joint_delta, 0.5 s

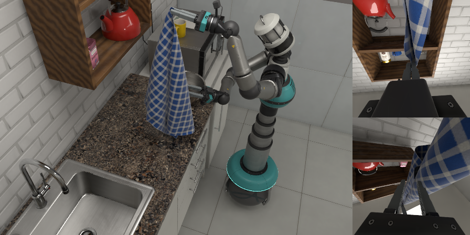R joints 57 -19 -85 81 -59 -59 79, 404 331 1213, 72 52 46, -47 85 -23, 32. L joints 153 60 -89 69 78 -55 -163, 439 415 1656, 98 6 18, -5 100 -7, 2. Torso joints 277. Camera 8 1523 2241, 25 -67 -70, -93 -36 0

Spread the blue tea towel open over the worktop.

R524504522482530548509500 L500500500500500501499498
